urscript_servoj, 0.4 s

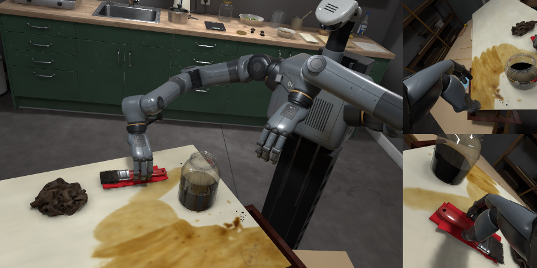R joints 18 64 -17 101 90 -67 -42, 554 -318 937, 1 0 -100, 48 88 0, 34, tips 17 21 124, 26 71 125, 6 72 124, -15 72 121. L joints 91 64 -57 122 -103 95 -101, 440 46 1188, -1 0 -100, -100 -5 1, 58, tips 17 -10 124, 27 -84 125, 6 -84 125, -16 -84 121. Torso joints 703. Camera 1177 343 1684, -69 -49 -53, -65 75 14
servoj([0.3204, 1.1130, -0.2986, 1.7592, 1.5760, -1.1734, -0.7331]) # right
rq_move(166) # right
set_thumb([0.017, 0.021, 0.124]) # right
set_index([0.026, 0.071, 0.125]) # right
set_middle([0.006, 0.072, 0.124]) # right
set_ring([-0.015, 0.072, 0.121]) # right
servoj([1.5873, 1.1257, -0.9912, 2.1306, -1.8031, 1.6536, -1.7705]) # left
rq_move(101) # left
set_thumb([0.017, -0.010, 0.124]) # left
set_index([0.027, -0.084, 0.125]) # left
set_middle([0.006, -0.084, 0.125]) # left
set_ring([-0.016, -0.084, 0.121]) # left
set_torso([0.703])

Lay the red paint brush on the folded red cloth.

servoj([0.3428, 1.1875, -0.2091, 1.8076, 1.6554, -1.2592, -0.6822]) # right
rq_move(109) # right
set_thumb([0.017, 0.008, 0.124]) # right
set_index([0.027, 0.085, 0.125]) # right
set_middle([0.006, 0.085, 0.124]) # right
set_ring([-0.016, 0.085, 0.121]) # right
servoj([1.5878, 1.1245, -0.9916, 2.1299, -1.8034, 1.6541, -1.7701]) # left
rq_move(102) # left
set_thumb([0.017, -0.009, 0.123]) # left
set_index([0.027, -0.084, 0.124]) # left
set_ring([-0.016, -0.083, 0.121]) # left
